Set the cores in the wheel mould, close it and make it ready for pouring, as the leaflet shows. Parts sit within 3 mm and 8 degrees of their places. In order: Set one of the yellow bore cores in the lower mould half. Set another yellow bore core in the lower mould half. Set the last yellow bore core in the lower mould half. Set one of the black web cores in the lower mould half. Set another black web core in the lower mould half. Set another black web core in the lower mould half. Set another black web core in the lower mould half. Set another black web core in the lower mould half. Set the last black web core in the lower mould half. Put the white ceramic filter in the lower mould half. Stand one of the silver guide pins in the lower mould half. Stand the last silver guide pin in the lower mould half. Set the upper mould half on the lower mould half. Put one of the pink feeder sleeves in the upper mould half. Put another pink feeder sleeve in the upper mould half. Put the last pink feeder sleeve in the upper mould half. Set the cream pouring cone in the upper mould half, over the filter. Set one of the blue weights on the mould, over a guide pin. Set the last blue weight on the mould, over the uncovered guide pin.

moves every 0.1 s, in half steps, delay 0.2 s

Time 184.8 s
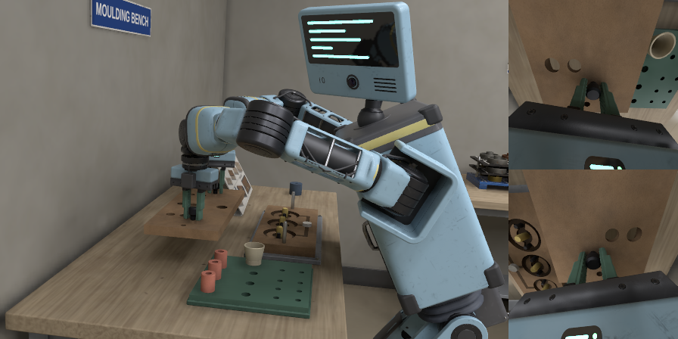C510 R477588649499600500400499492023e533524702 L469590579500600499595500469023e511522515

hold
hold
B499499500
B495496500
B490491500
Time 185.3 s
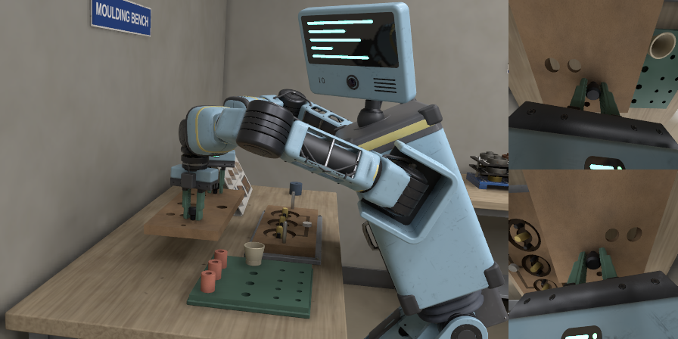C510 R476588649499600500400499492023e533524702 L469590579500600500595500469023e511522515

B486485500
B481480500
B477477500
B473473500
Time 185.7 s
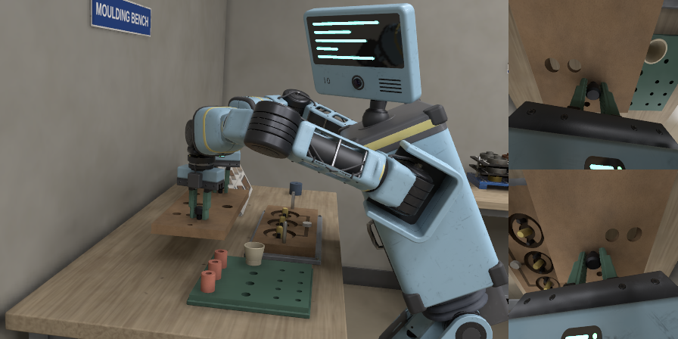C510 R481588653499600500400499492023e537524705 L474590583500600500595500469023e515522518

B470470500
B467467500
B465465500
B463464500
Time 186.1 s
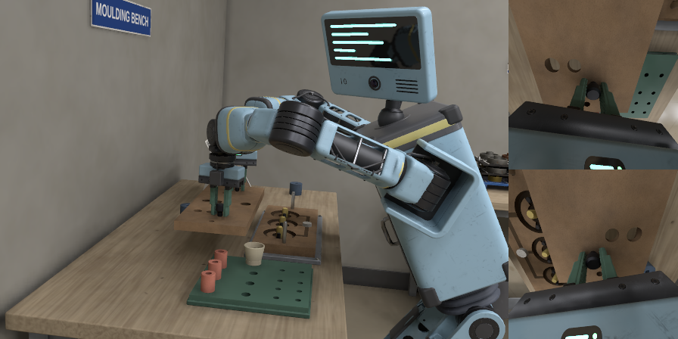C510 R495588663499600500400499492023e549524715 L487590593500600500595500469023e527522528

B463463500
L503490500 B463462500
B463463500
B464465500
